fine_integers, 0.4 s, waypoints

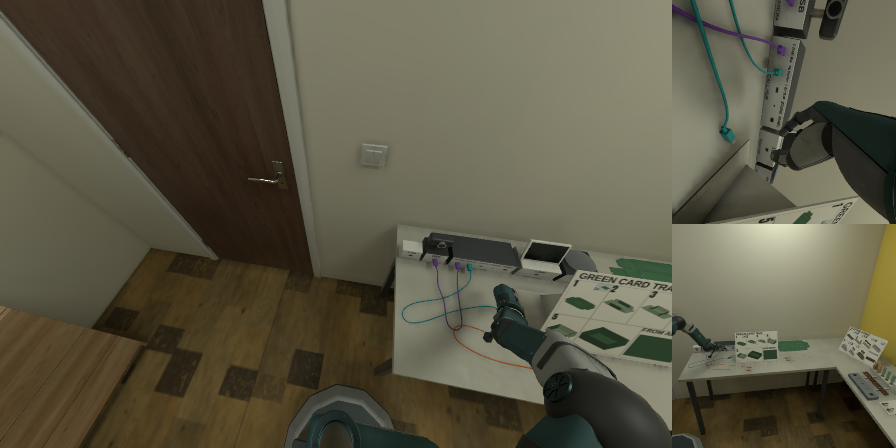R 474 593 104, 80 22 -55, -26 97 1, 7, tips 15 39 124, 21 81 126, 5 41 64. Base. Head 100 54. Camera -73 245 877, -10 58 -81, 98 17 0
47372,59260,10433,-2745,21442,1567,703,1536,3906,12421,2109,8143,12559,506,4076,6401,0,0,0,17448,9436

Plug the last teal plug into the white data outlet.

48402,58124,10090,-1018,22222,2532,678,1551,3898,12421,2106,8138,12561,508,4067,6399,-3,0,10,17446,9435
